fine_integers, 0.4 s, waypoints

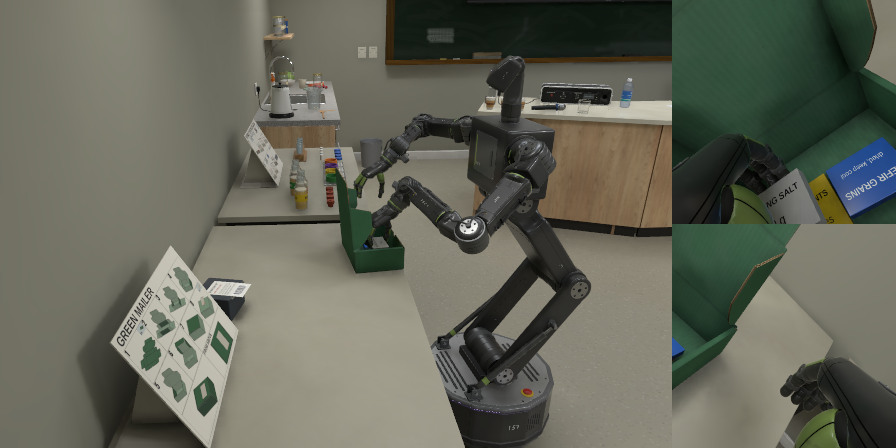R 447 -252 941, 12 2 -99, 98 14 12, 72, tips 15 3 124, 21 90 125, 4 90 125, -13 90 122, -27 92 108. L 492 34 872, 0 -6 -100, -100 1 0, 49, tips 16 -13 124, 21 -77 125, 5 -77 125, -12 -77 121, -27 -73 109. Base. Camera 909 1637 1610, -16 -91 -38, -98 17 -1
44674,-25187,94096,20031,23100,1469,7176,1487,334,12433,2062,9006,12526,374,9014,12506,-1293,8985,12155,-2734,9226,10812,49196,3432,87244,21825,-22028,623,4914,1557,-1317,12421,2070,-7726,12534,476,-7736,12477,-1204,-7731,12127,-2723,-7343,10919,0,0,0

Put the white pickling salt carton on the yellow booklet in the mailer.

44626,-25190,94120,20027,23094,1459,7173,1491,307,12442,2061,9030,12530,377,8996,12504,-1291,8959,12085,-2729,9244,10806,49185,3448,82975,21826,-22028,603,3432,1567,-4307,11727,2011,-6120,12235,468,-6740,12214,-1235,-7375,12116,-2727,-7327,10919,2,-5,1
